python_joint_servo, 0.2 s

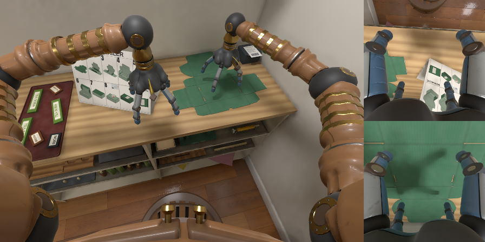R joints 34 77 -83 77 76 -93 -21, 804 -205 83, 0 1 -100, 46 89 0, 195, tips 0 -110 179, 109 0 179, 0 109 179, -109 0 179. L joints 45 83 -82 127 89 -100 54, 528 126 193, 0 0 -100, -88 47 0, 195, tips 0 110 179, 110 0 179, 0 -110 179, -110 0 179. Torso joints 324. Base. Head 1 57. Camera 106 0 704, 54 1 -84, 2 -100 0
right.servo_j([0.593, 1.338, -1.450, 1.345, 1.320, -1.629, -0.367])
right.gripper.move(0.195)
right.move_thumb(0.000, -0.110, 0.179)
right.move_index(0.109, 0.000, 0.179)
right.move_middle(0.000, 0.109, 0.179)
right.move_ring(-0.109, 0.000, 0.179)
left.servo_j([0.777, 1.457, -1.436, 2.222, 1.555, -1.747, 0.950])
left.gripper.move(0.195)
left.move_thumb(0.000, 0.110, 0.179)
left.move_index(0.110, 0.000, 0.179)
left.move_middle(0.000, -0.110, 0.179)
left.move_ring(-0.110, 0.000, 0.179)
torso.move(0.324)
base.move(0.000, 0.000, 0.000)
head.move(0.020, 0.999)

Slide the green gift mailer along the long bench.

right.servo_j([0.491, 1.331, -1.445, 1.165, 1.296, -1.588, -0.440])
